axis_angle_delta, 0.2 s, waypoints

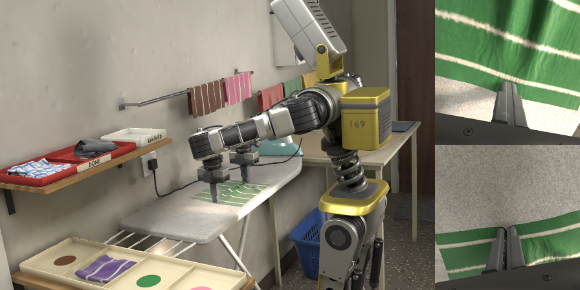R 471 -147 893, 0 1 -100, -100 -1 0, 2. L 472 76 893, 0 0 -100, -100 -1 0, 0. Base. Camera -519 1482 1513, 55 -80 -24, -84 -54 -10

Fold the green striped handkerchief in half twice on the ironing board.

right position: -0.1 -0.1 -0.4; rotation: -0.41 0.91 0.04 0.5; gripper: 0.0
left position: 0.0 0.0 -0.3; rotation: 0.83 0.10 0.55 0.2
base: 0.0 0.0 0.0
